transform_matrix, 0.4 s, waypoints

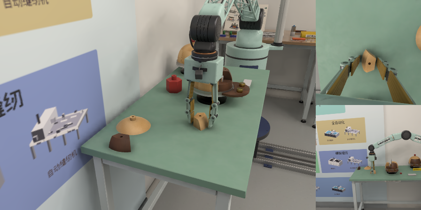R 1023 -350 31, 0 0 -100, -38 -93 0, 67. Base. Camera 1923 -397 512, -90 -12 -43, -12 99 -2
matrix: 0.925 -0.380 -0.002 1.023 -0.380 -0.925 0.000 -0.350 -0.002 0.001 -1.000 0.031; gripper: 0.067
base: 0.000 0.000 0.000

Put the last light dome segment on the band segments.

matrix: 0.922 -0.388 0.001 1.024 -0.388 -0.922 -0.001 -0.350 0.002 0.000 -1.000 0.031; gripper: 0.021
